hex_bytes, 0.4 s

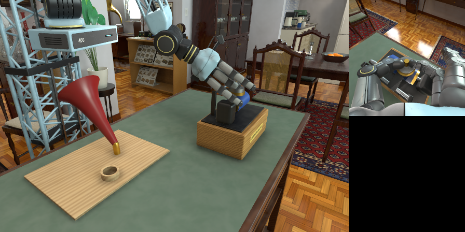R 215 235 770, 85 53 -7, -8 -1 -100, 9, tips 0 -18 157, 30 94 176, 0 14 160, -30 94 176. Base. Camera 446, 0 41 91, 100 1 0

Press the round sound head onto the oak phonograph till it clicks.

81080973D800800800D4A8007748018008DB78480088C7F88008DB78C800800800
